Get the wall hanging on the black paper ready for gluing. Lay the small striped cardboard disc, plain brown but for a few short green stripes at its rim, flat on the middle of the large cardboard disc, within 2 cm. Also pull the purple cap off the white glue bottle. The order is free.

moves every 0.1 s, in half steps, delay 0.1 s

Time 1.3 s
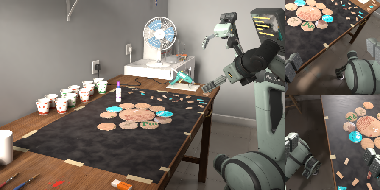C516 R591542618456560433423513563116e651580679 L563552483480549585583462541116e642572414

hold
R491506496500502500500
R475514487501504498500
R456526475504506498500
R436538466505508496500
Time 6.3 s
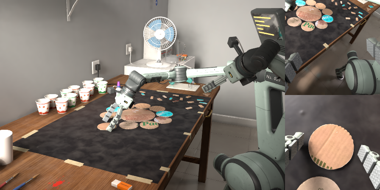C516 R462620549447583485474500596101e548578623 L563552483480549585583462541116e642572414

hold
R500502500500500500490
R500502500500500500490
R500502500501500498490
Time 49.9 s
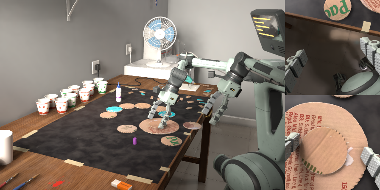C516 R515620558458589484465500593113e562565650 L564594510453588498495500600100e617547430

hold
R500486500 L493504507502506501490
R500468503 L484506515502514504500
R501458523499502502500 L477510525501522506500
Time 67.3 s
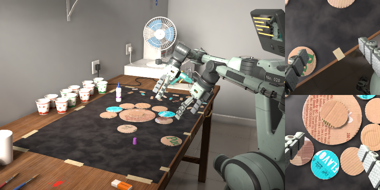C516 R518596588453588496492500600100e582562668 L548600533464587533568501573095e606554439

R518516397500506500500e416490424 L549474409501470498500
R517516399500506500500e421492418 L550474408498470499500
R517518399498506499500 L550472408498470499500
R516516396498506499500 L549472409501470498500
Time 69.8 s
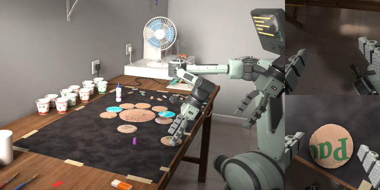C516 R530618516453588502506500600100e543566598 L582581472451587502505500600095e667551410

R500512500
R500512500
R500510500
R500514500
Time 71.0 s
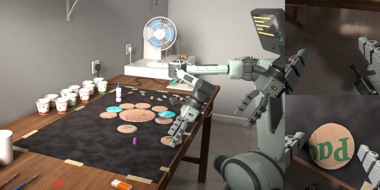C516 R530620516453588503506500600099e543567598 L582581472451587502505500600095e667551410

hold
hold
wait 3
R497510500498500499490
hold
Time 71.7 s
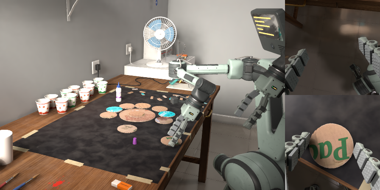C516 R530619516453588503506500600085e543567597 L582581472451587502505500600095e667551410

hold
hold
hold
R495500506498496499500
R489492515498492499500
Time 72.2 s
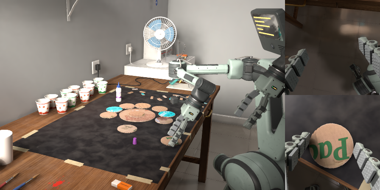C516 R530619516453588503506500600084e543567597 L582581472451587502505500600095e667551410

R486488522499484502500
R487490525499474502500
R484498528500468500500
R482500531500466500500
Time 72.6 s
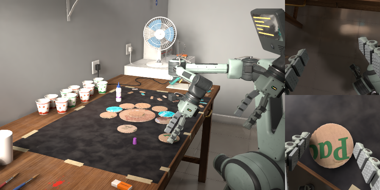C516 R528617520452588496493501600084e543566606 L582581472451587502505500600095e667551410

R482500531500466500500
R482500531500466500500
R481500533500466500500
R483500534500466500500
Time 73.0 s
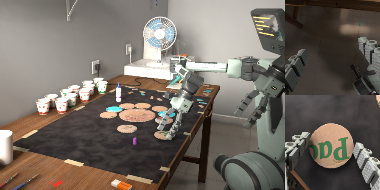C516 R524617527455588484468501595084e547566622 L582581472451587502505500600095e667551410

R482500531500466500500
R482500531500466500500
R482500531500466500500
R483500534500466500500
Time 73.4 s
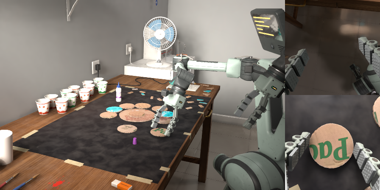C516 R520617534461588473444501583084e552566635 L582581472451587502505500600095e667551410

R483500534500466500500e527492544
R482500531500466500500
R482500531500466500500
R483502534500466500500
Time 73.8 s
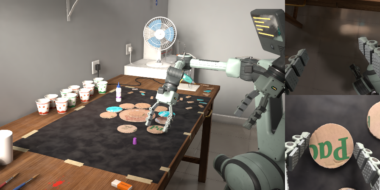C516 R516617541469588464424501565084e558566645 L582581472451587502505500600095e667551410

R483502534499466502500
R484500533499466502500
R484500533502466501500
R485502531502468501500
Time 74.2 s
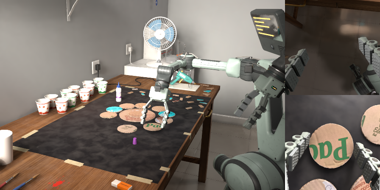C516 R512617549480587456410501543084e563566652 L582581472451587502505500600095e667551410

R488504523500474500500
R491506516500482500500
R493512513502490501500
R495516511
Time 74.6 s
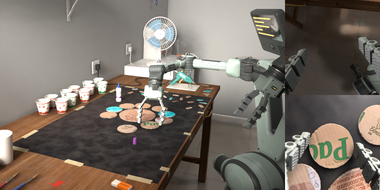C516 R510618554489588453403501524084e564567653 L582581472451587502505500600095e667551410

hold
R498510506
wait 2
R500502500500500500500
hold
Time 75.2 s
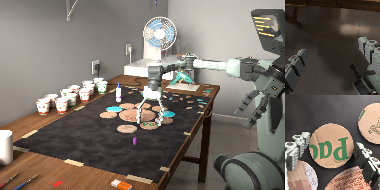C516 R509619555489587453403500523084e565567654 L582581472451587502505500600095e667551410

hold
hold
R500502500500500500514
R500502500500500500511
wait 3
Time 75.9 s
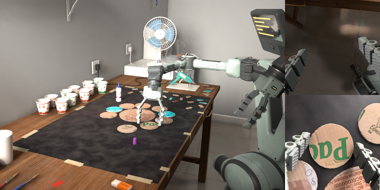C516 R509619555489587453403500523085e565568654 L582581472451587502505500600095e667551410

hold
R498498499
R496488499501500498500
R491476499
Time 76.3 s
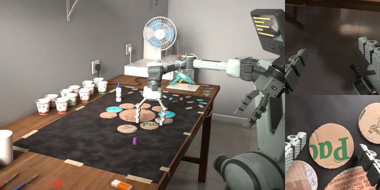C516 R509619555489587453403500523095e565568654 L582581472451587502505500600095e667551410

R488476496500510500500
R485486494500520500500
R480494490502528501500
R478500489499532502505
